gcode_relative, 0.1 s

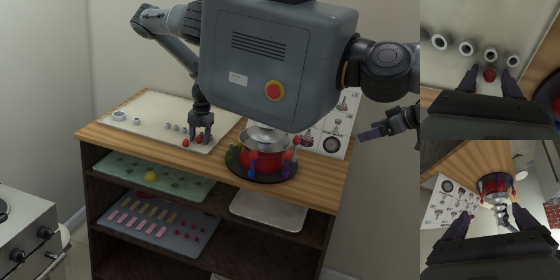R 376 -182 269, 7 76 -64, -100 9 0, 94. L 339 436 19, 0 0 -100, 26 -97 0, 52. Base. Camera -896 -429 861, 73 48 -49, 58 -81 7

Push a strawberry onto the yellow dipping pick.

T2 G91 G1 X-0.3 Y0.4 Z0.1 A0.0 B0.0 C0.0 S46.3
